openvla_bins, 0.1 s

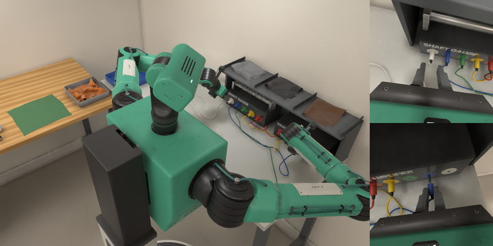R 513 127 1410, 45 40 80, 62 50 -60, 12. L 203 -133 1661, 47 38 80, 64 48 -60, 26. Base. Camera 1891, 0 -77 -64

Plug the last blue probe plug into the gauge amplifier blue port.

129 128 129 128 128 128 0 128 128 128 128 128 128 61 128 128 128
